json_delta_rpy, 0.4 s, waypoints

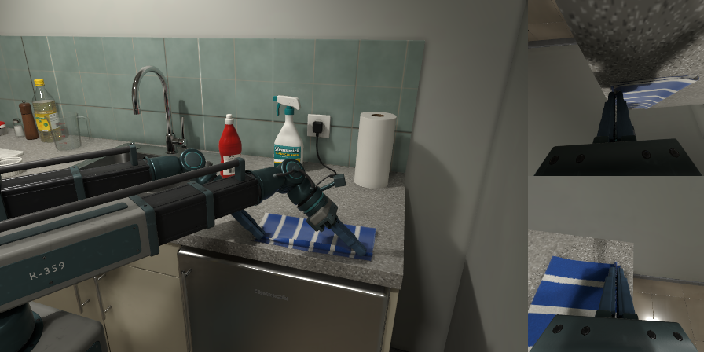R 565 -653 931, 3 -74 -67, -100 -4 0, 2. L 555 -410 931, 2 -74 -67, 100 3 0, 2. Camera -204 -693 1415, 87 31 -38, 33 -94 0

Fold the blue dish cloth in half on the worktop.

{"right": {"position": {"x": -0.7, "y": 0.1, "z": -0.4}, "rotation": {"roll": 0.1, "pitch": 0.0, "yaw": 0.0}, "grip": 0.00}, "left": {"position": {"x": -1.6, "y": 0.8, "z": 0.2}, "rotation": {"roll": 0.0, "pitch": 0.0, "yaw": -0.1}, "grip": 0.04}}
